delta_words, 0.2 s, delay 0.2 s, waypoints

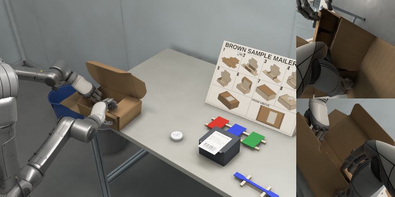R -239 972 1300, 41 72 56, 3 -62 78, 51, tips 13 18 134, 25 85 136, 7 86 135, -11 87 131. L -334 1025 1505, 37 84 39, -72 -1 70, 0, tips 18 -44 134, 22 -57 135, 6 -56 134, -11 -55 131. Base. Camera 1846, -4 57 82, 100 8 0

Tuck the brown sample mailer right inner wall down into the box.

R right 4 down 7 away 5 tipnear 7 ccw 9 tipright 2 close 10t500509499i500496500m500499500r500493500 L left 2 down 9 away 1 tipleft 1t504470486i499518492m499507496r500503499 B500500500
